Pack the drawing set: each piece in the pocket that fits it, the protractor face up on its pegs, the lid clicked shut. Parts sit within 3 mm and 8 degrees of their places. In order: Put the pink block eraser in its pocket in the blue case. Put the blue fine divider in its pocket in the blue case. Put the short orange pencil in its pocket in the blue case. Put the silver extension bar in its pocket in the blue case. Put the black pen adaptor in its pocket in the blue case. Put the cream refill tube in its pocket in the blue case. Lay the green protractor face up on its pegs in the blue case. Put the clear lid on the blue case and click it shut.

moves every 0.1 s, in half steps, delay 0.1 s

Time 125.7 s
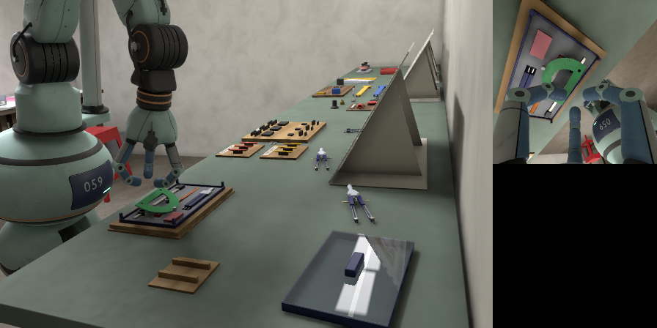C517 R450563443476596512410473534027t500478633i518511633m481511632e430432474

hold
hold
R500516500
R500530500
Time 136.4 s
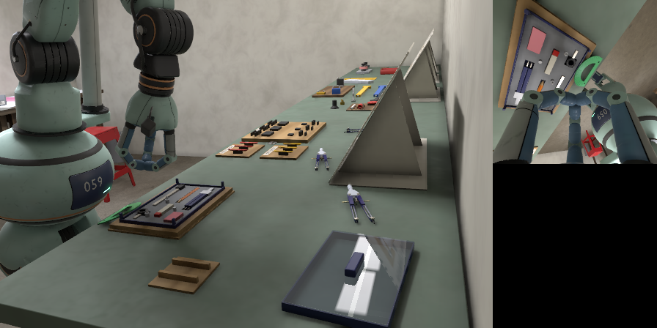C517 R450556443472595512413470539000t500495632i505505633m492505631e428430476

Rt500463518i534517517m466520519
Rt500435516i550527516m454526518
Rt500437507i552530509m447530506
Rt500461499i540523498
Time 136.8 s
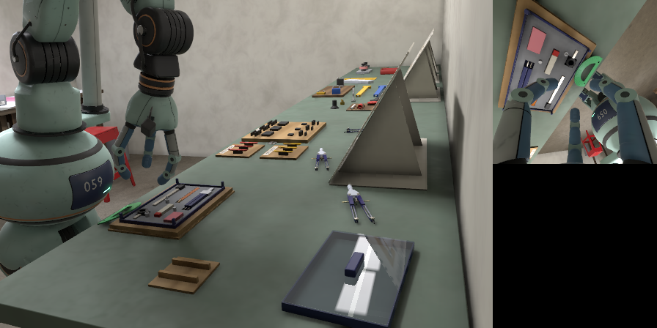C517 R450556443472595512413470539081t500449651i540523651m458524651e428430476

Rt500481496i523513495m479512495
hold
Rt500495498
Rt500498499
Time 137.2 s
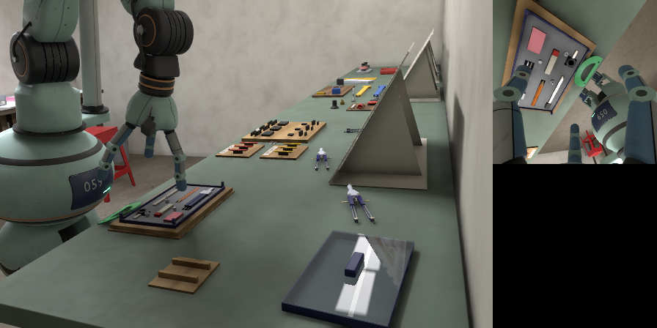C517 R450556443472595512413470539142t500419647i570540647m430540647e428430476

Ri501501500
hold
B499503500
B497508500
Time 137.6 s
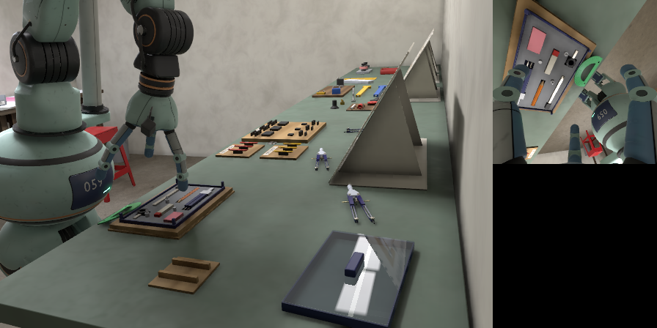C517 R450556443472595512413470539142t500418646i571541647m429541647e428430476

B494516500
R501500504 B491523500
B489528500
B488531500
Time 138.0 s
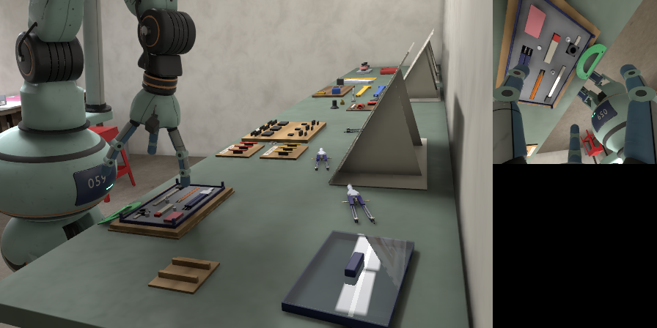C517 R450557452472595512413470539142t500418646i571541647m429540647e429430483

B488533500
B488532501
B489529501
B491524500
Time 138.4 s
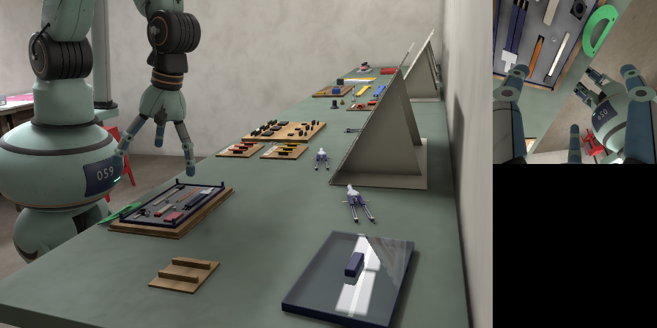C517 R451556467472595512413470539142t500418646i571541647m429541647e429430497

B493518500
B496511500
hold
hold
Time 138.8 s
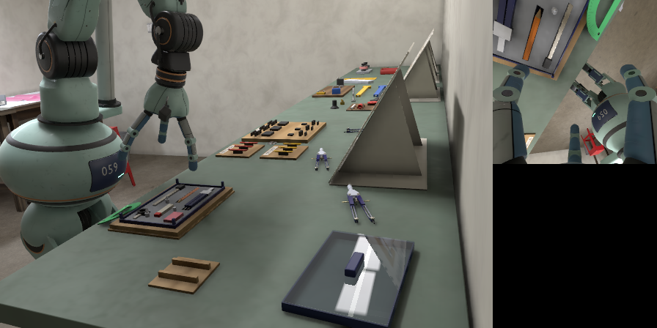C517 R451556474472595512413470539142t500418646i571541647m429541647e430430506

R498502492503488497500t500502500i498499500m502499500 B500500500
R497500490506474492500t500513500i489494500m511494500
R493498485508452485500
R490498474510430480500t500511500i491495500m510495500
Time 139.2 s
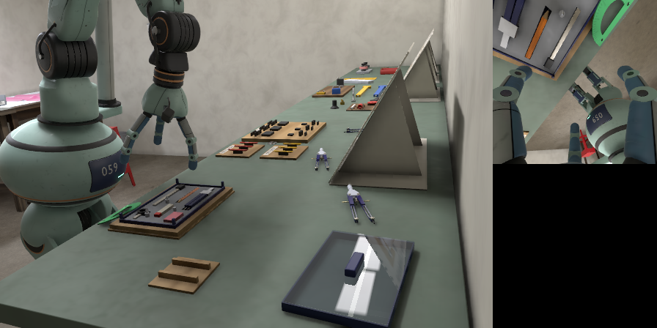C517 R451556473475596511407473525133t500425647i565538647m436537647e429430506

R485498467512414477500t500507500i492495500m509495500
R487498466511406475500t500505500i491494500m510494500
R488500468507400475500t500505500i491495500m509494500
R486500464503398476500t500505500i491495500m509495500
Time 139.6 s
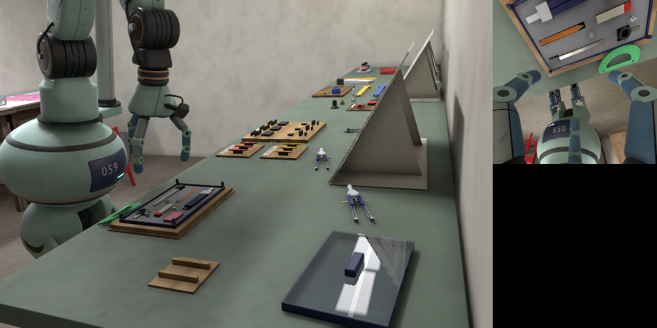C517 R448556466486599506408490461109t500435647i554531647m447530647e425428506

R485500465500400479500t500507500i491495500m510495500
R486500464498398480500t500508500i491495500m510495500
R486500464494398481500t500509500i491494500m510494500
R486500464490398482500t500508500i490494500m510494500
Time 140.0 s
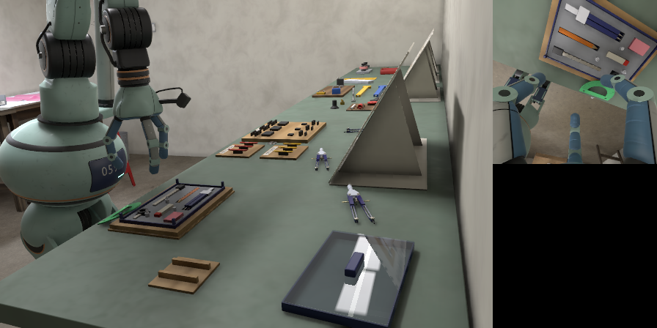C517 R445556458500600501460501409088t500443647i544526647m458525647e420426505

R487500466486400483500t500508500i490494500m510494500
R488502468482402485500t500508500i489494500m511494500
R486502469479406488500t500511500i489494500m511493500
R486502469477408488500t500512500i489493500m510494500
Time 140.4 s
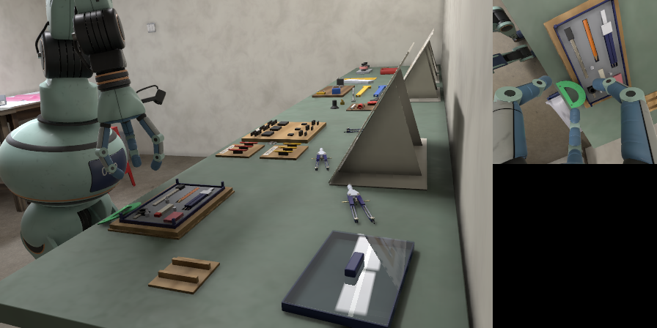C517 R443557450514599495530491405063t500453647i533519647m470518647e416425503

R488502468476408491500t500512500i494497500m505497500
R488504470472412492500t500512500i494497500m504498500
R490516474475428493500t500510500i498499499m502499499
R490534482480448496500t500507498i488493496m511494496
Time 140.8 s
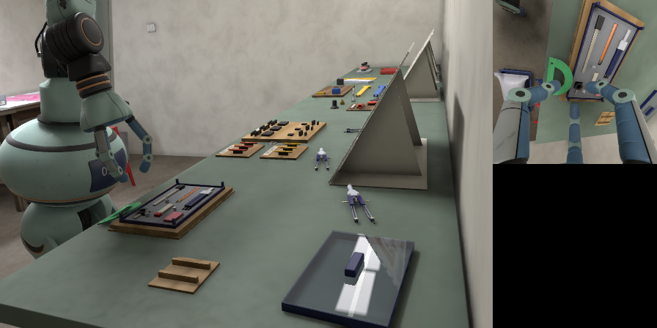C517 R440557443526596490580472446041t500468647i524514647m477513647e413426499

R495542491489468497500t500505500i498499500m501499500
R499536496t500507497i490494496m509495496
R501522497t500499501i504502502m496502502
R500508500498500501500t500500501i504502501
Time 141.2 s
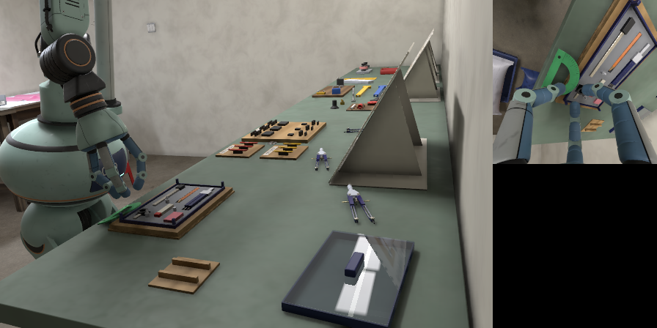C517 R440565441530595489588468464025t500476645i517510645m483510645e413431492

hold
hold
R504512499499500496500
R507524496496500495500
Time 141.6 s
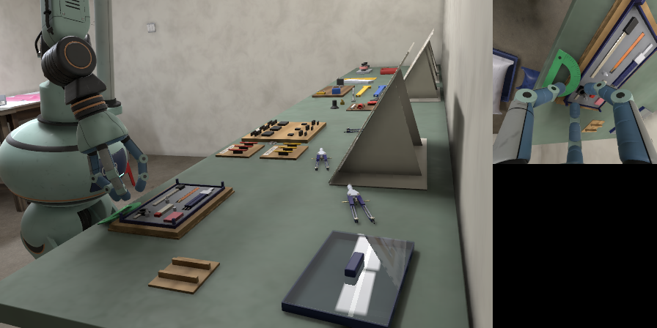C517 R440566441530595488588468465033t500475647i522512647m479512647e414431492

R507530496496500495500
R508526498
R506520500499500496500
R506512498
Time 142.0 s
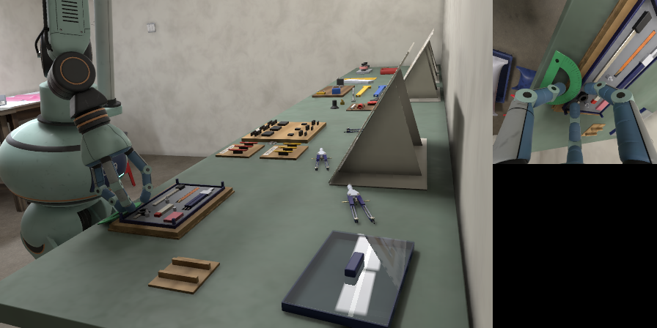C517 R441572441533593486587464465034t500475647i522513647m479512647e415435487

R502506499
hold
hold
hold
Rt500506500i496498500m505497500
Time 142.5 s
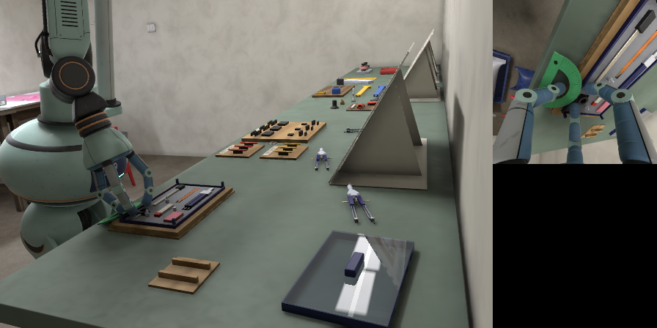C517 R442573441534593486586464465034t500475647i522513647m479512647e416436486

hold
Rt500506500i496497500m505497500
Rt500506500i495497500m506496500
Rt500506500i495497500
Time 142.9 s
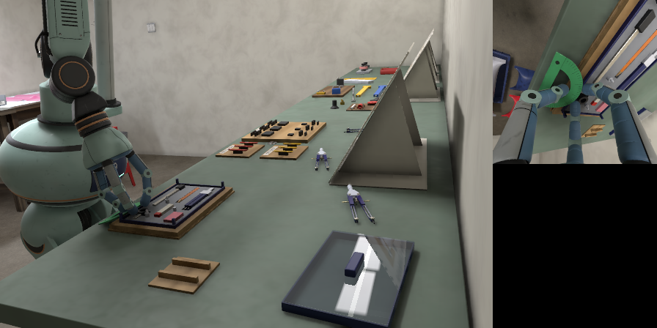C517 R442573441534593486586463465024t500481647i518511647m482511647e416436486

Rt500501499i498499500m506496499
Rt500504498i496497498m505496497
Rt500507496i493495496m509493495
Rt500511495i489493494m511492493
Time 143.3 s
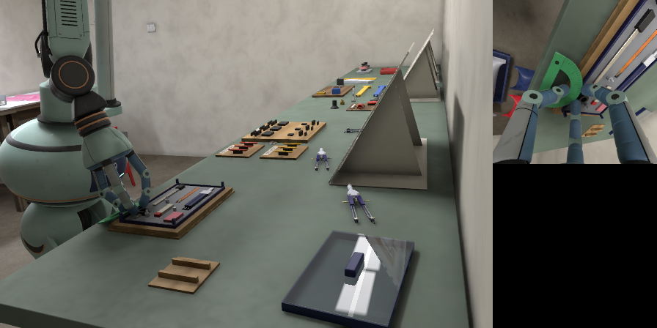C517 R442573441534593486586463465020t500482647i516510647m485510647e416436486

hold
Ri493493495m508493495
Ri496493497m505492497
Ri498493498m503492498
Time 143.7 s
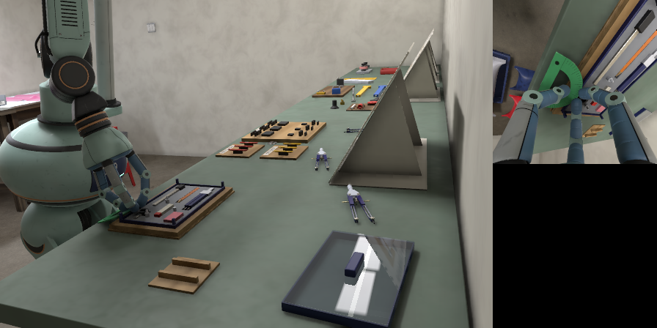C517 R442573441534593486586463465013t500483647i510509644m490509645e416436486

R502500499i495494497m506493496
R502498499
R506494498
R511490494
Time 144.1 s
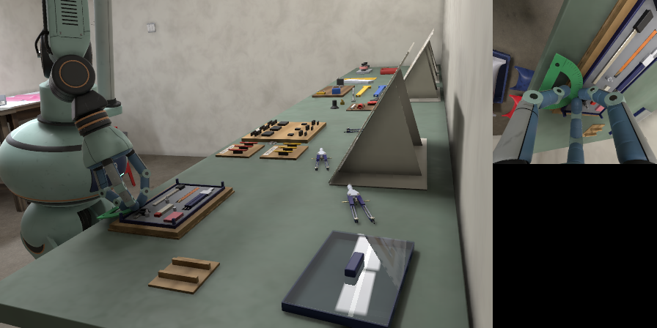C517 R442572441534593486586463465011t500483646i510508644m492508644e416436487

R511488494
hold
hold
hold
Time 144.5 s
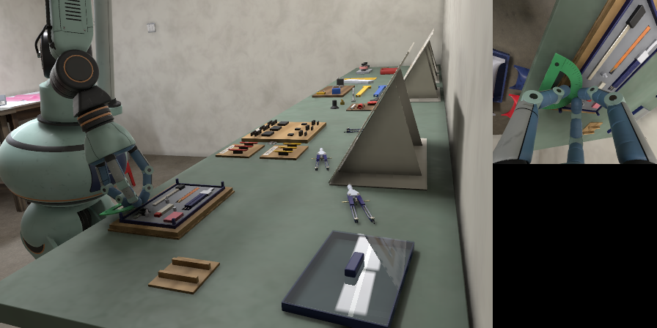C517 R444570440534593486586464465011t500483646i510508644m492508644e416435488

hold
R504492501
R512486498501500502500
R522482495
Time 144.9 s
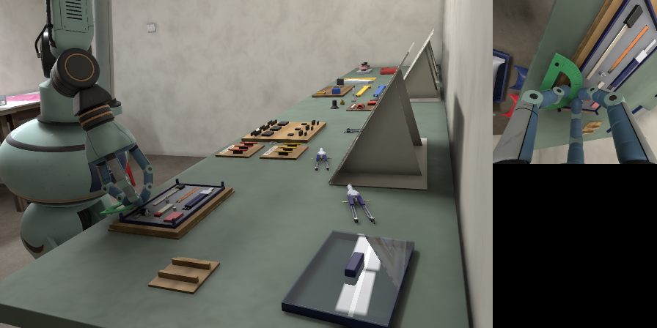C517 R444569440534593486586464465011t500483646i510508644m492508644e416435488

R534482493
R543488490503502501500
R551494488
R553496487503502501500
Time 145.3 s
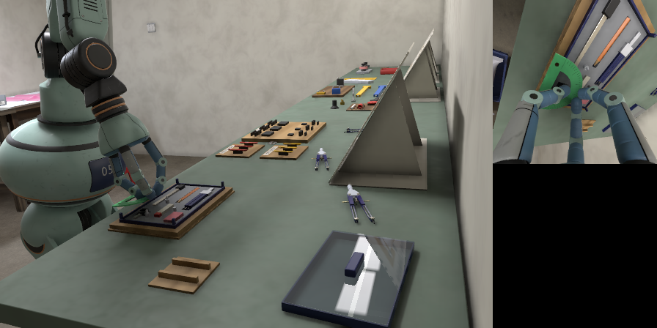C517 R452566438532594487587465464011t500483646i510508644m492508644e418434490

R549498490
R539500492
R529502493501500502500
R520504496
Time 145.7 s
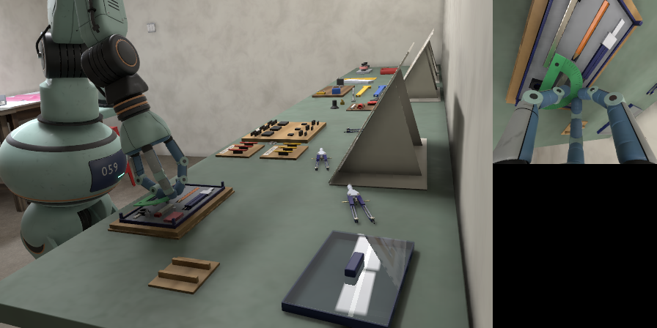C517 R461566436531594488587466463011t500483646i510508644m492508644e422436490

R510506499
hold
hold
hold
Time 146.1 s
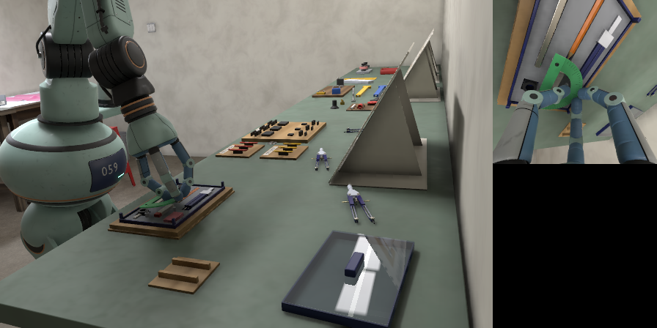C517 R463567436531594488587467463011t500483646i510508644m492508644e424437490

R499502498501502496500
R499504496501502491500
R497506497
hold
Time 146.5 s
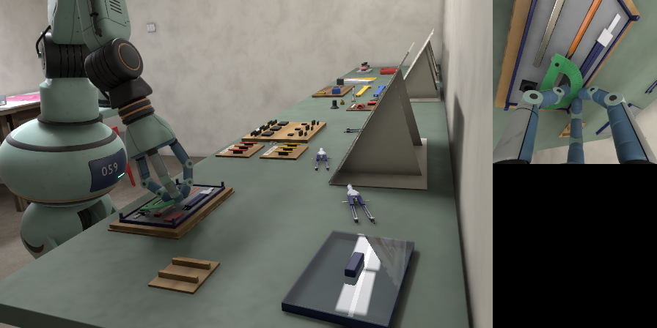C517 R463568435534593488585464462011t500483646i510508644m492508644e424438489

R500502500
hold
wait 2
R501502502
R501504502499500503500
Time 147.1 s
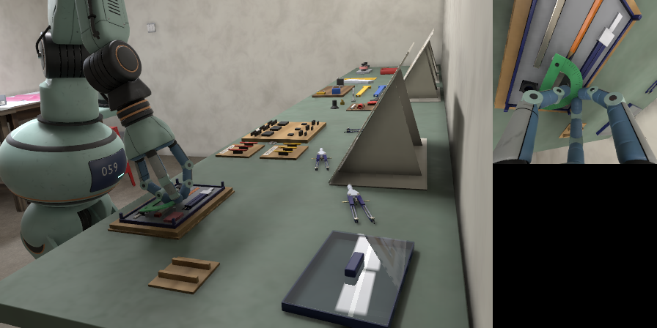C517 R463568435534593488585464462011t500483646i510508644m492508644e423438488

R499506503
R500504500
R499504498
R499504498
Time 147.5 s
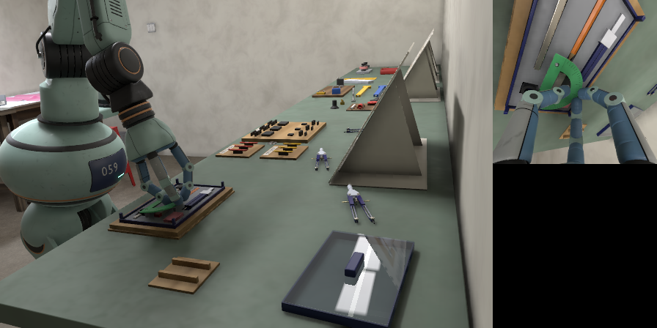C517 R463569435533593488586465463011t500483646i510508644m492508644e424439488

hold
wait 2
Rt500508496i497496497m503495497
R501498502t500503499i502498500m498498500
Rt500497500i507501502m492501502
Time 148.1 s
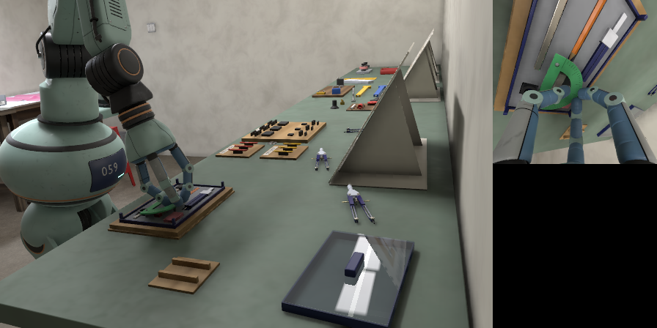C517 R463570435533593487586465463011t500483646i510508644m492508644e424439488

R500498500t500495500i509502502m490502502
R500498500t500495500i510502502m489502502
R502492499i505502501
R503476501506500511500t500499501m498501501
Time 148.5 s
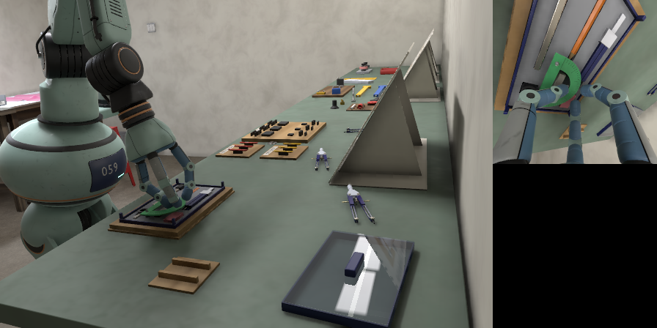C517 R463569435533593487586465463024t500479646i517510646m483510646e424439488

R503460501509498522500
R504450499512498530500t500501500i499500500
R503446497511500534500
R501444496511502534500
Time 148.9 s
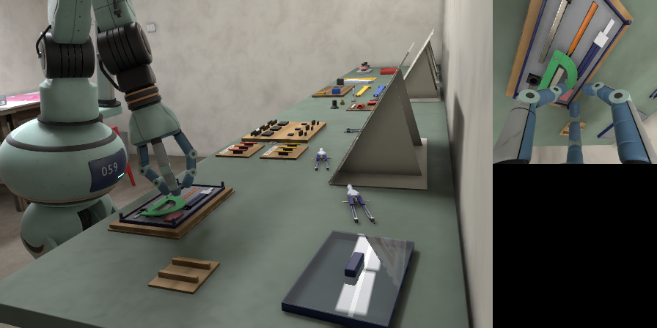C517 R464561436521598493590478462028t500478647i519511646m481511647e424436492

R503444497509500529500
R502458499506500519500
R502482499
R500496500
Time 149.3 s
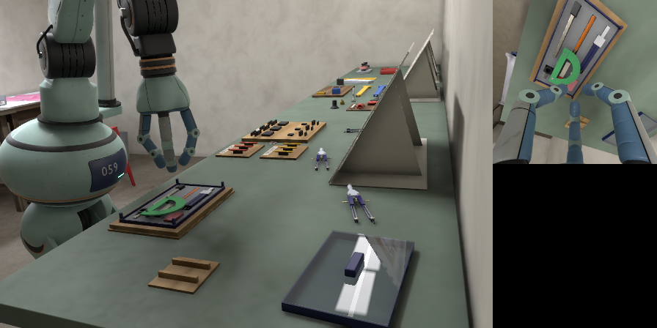C517 R463551435501600499592499461027t500479647i518511646m481511647e426435494

hold
R500500500
B500499500
B502496500
B504491500
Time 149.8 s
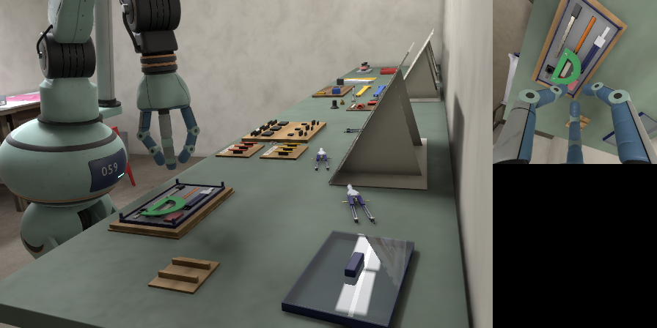C517 R463550435500600500592500460027t500479647i518511646m481511647e426435494

B506486500
B508482500
B509478500
B510475500
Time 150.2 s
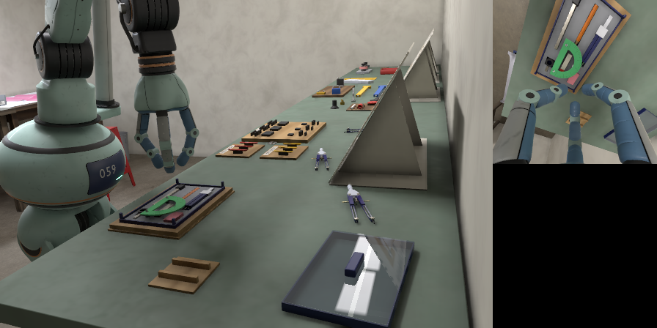C517 R463550429500600500592500460027t500479647i518511646m481511647e426435488

B512472500
B514469500
B515466500
B515465500
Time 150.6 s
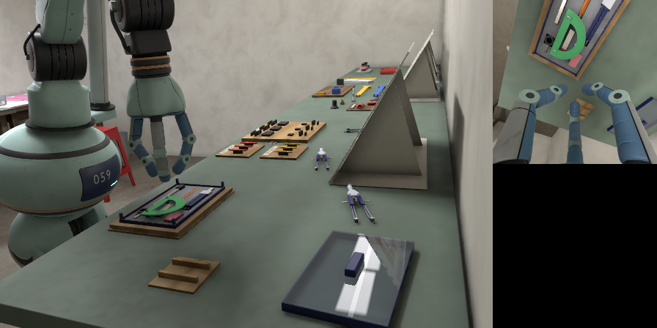C517 R463550416500600500592500460027t500479647i518511646m481511647e426435475

B516463500
B516462500
B516462500
B516462500
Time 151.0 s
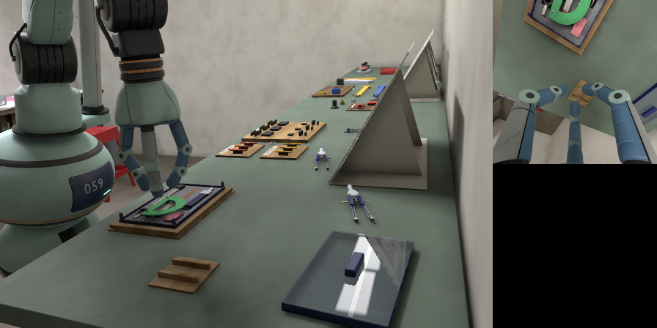C517 R464550399500600500592500460027t500479647i518511646m481511647e427435458

B516463500
B515464500
B515466500
B513469500
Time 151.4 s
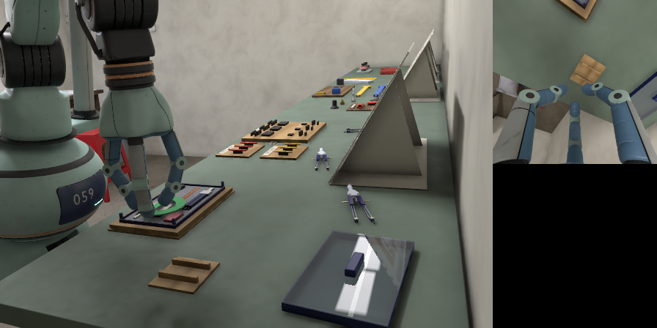C517 R464550381500600500592500460027t500479647i518511646m481511647e427435441

B512471500
B511474500
B510478500
B508482500
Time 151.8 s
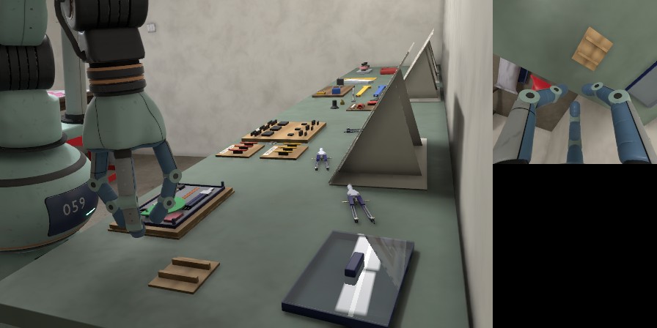C517 R464550367500600500592500460027t500479647i518511646m481511647e427435427

B506486500
B504490500
B502494500
hold
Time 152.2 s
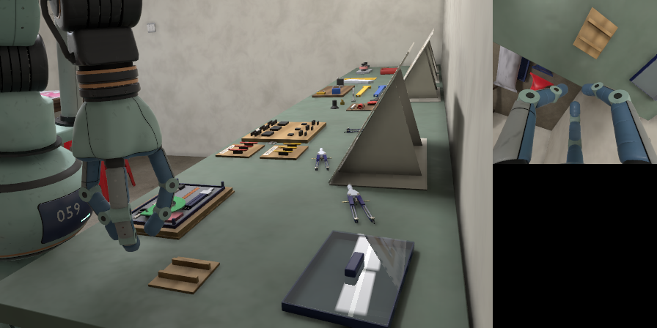C517 R464550360500600500592500460027t500479647i518511646m481511647e427435420

hold
hold
hold
hold
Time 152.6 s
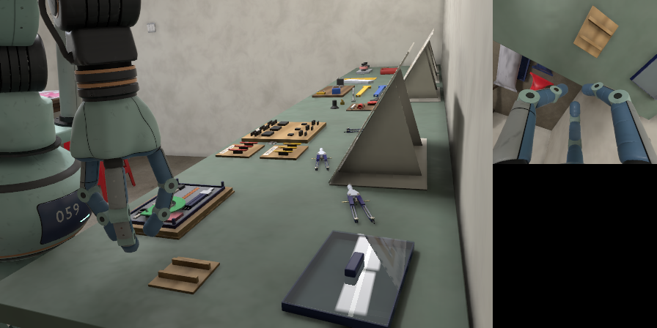C517 R464550360500600500592500460027t500479647i518511646m481511647e427435419

R511500509t500495500i504502500m496502500
R527500519500502500500
R556500524
R582500526500502500500
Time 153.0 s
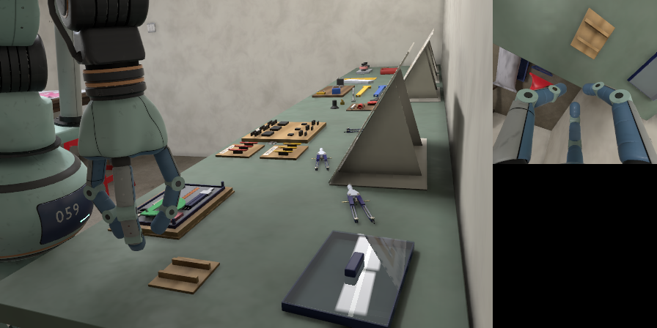C517 R466550362500600500592500460032t500475647i521512646m479512647e428435420

R603500526500504500500
R615500524500506500500
R618500521
R620500520502504499500
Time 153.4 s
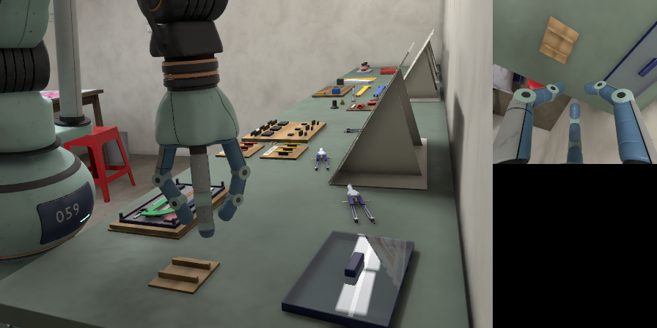C517 R487550367499600500590500457036t500474647i522513646m478513647e437441421

R619500518501506497500
R618502515499504498500
R609504513499504498500
R599512512499504498500
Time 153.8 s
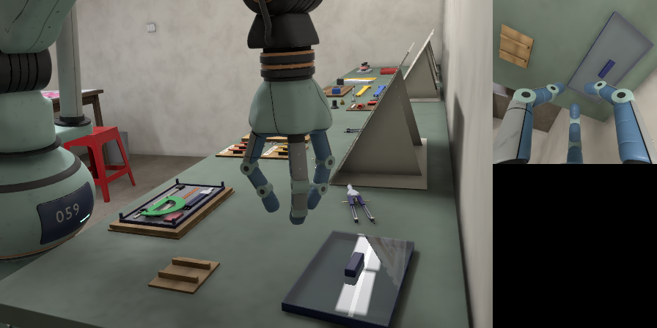C517 R513550371499600500589501454036t500474647i522513646m477513647e450455421

R573532510
R549550507499502498500
R525548505
R509534501
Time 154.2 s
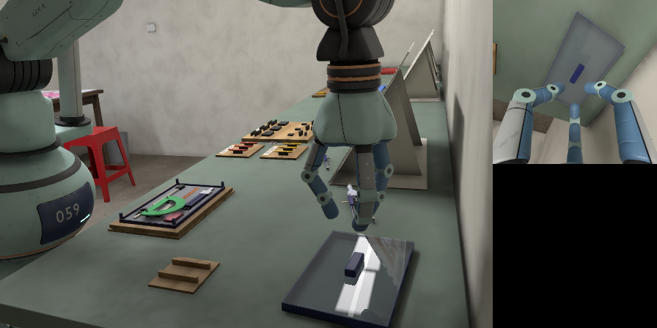C517 R530556373499600500588501452036t500474647i522513646m477513647e460472420

R502518499
hold
hold
hold
